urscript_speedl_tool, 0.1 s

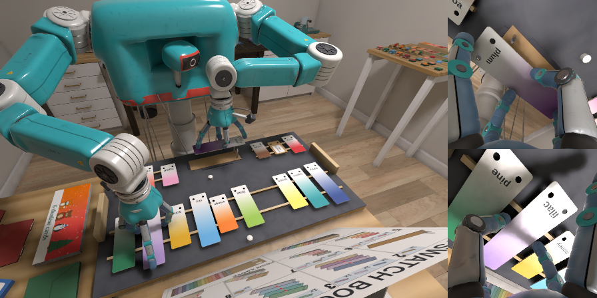R -173 456 255, 0 100 0, 95 0 31, 44, tips 0 -29 123, 93 0 111, 0 29 123, -93 0 111. L -8 410 516, 0 100 0, 31 0 -95, 30, tips 0 22 123, 76 0 122, 0 -21 123, -76 0 121. Base. Camera 495, 0 65 76, 100 1 0

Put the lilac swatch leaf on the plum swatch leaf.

speedl(in_tool([0.000, 0.000, 0.000, 0.00, 0.00, 0.00]), a=5) # right
rq_move(164) # right
set_thumb([0.000, 0.000, 0.000]) # right
set_index([0.000, 0.000, 0.000]) # right
set_middle([0.000, 0.000, 0.000]) # right
set_ring([0.000, 0.000, 0.000]) # right
speedl(in_tool([-0.032, 0.024, 0.000, 0.00, 0.00, 0.00]), a=5) # left
rq_move(223) # left
set_thumb([0.000, 0.000, 0.000]) # left
set_index([0.000, 0.000, 0.000]) # left
set_middle([0.000, 0.000, 0.000]) # left
set_ring([0.000, 0.000, 0.000]) # left
set_base([0.000, 0.000, 0.00])
